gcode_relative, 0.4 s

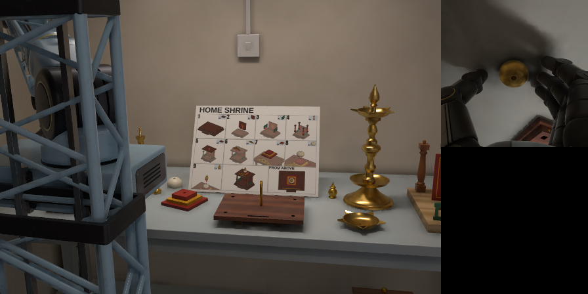R 669 517 28, 0 0 -100, 52 -86 0, 87, tips 0 -59 176, 30 51 178, 0 51 178, -30 52 178. Camera -702 -481 521, 93 26 -25, 26 -96 -2

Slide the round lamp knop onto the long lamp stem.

G91 G1 X0.6 Y0.4 Z-3.7 A0.0 B0.0 C0.0 S80.0
M100 (thumb) 0.0 0.9 0.0
M100 (index) 0.0 -0.1 0.0
M100 (middle) 0.0 -0.1 0.0
M100 (ring) 0.0 -0.3 0.0
